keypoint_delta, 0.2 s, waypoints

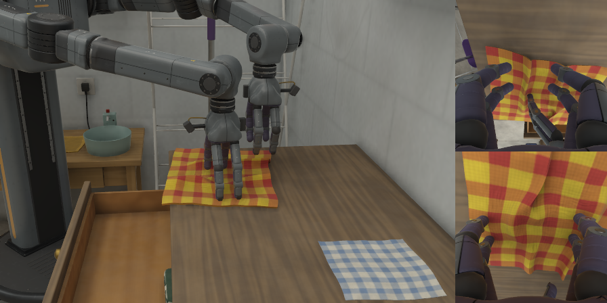R -7 515 1094, 0 100 0, -20 0 98, 151, tips 22 -88 176, 22 89 176, -22 88 176, -22 -89 175. L 96 457 1196, 0 100 0, 12 0 -99, 72, tips 22 45 176, 22 -46 176, -22 -46 176, -22 45 176. Camera 1314, 1 38 93, 100 -1 0

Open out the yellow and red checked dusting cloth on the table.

R503506502513501508486500492t500502500i500498501m500499501r500502501 L501501500498500504500500495t500500500i500500500m500500500r500500500
